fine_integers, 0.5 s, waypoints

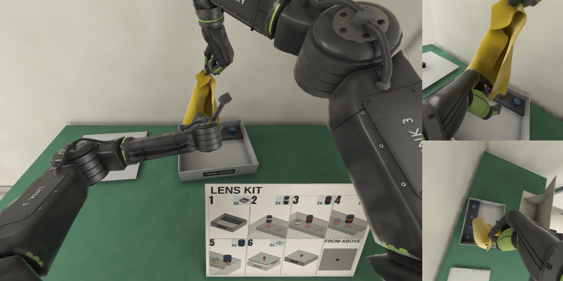R 612 -9 390, 30 45 -84, -20 -83 -52, 0, tips 5 47 121, 18 49 123, 7 45 63, -10 43 56, -22 42 51. L 574 -30 206, 54 -50 -68, -68 -73 0, 25, tips 15 -19 124, 15 -75 125, 7 -44 74, -10 -40 66, -21 -39 59. Base. Camera 105 -2 620, 68 -2 -73, -3 -100 0
61223,-930,38964,-25744,3791,-3212,0,549,4662,12115,1793,4948,12329,677,4528,6260,-990,4284,5580,-2172,4165,5109,57359,-2970,20587,24586,-9709,10708,2480,1461,-1934,12421,1526,-7457,12507,664,-4370,7397,-969,-3984,6604,-2106,-3909,5941,0,0,0

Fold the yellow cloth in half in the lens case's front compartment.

61217,-922,38964,-25745,3792,-3209,0,1653,5722,11771,1917,3853,11784,677,4450,6321,-1020,4242,5594,-2116,4096,5135,58056,-3250,20225,24573,-9710,10732,2499,1474,-1911,12422,1529,-7463,12505,664,-4371,7408,-973,-3976,6605,-2046,-3838,5895,-13,9,1
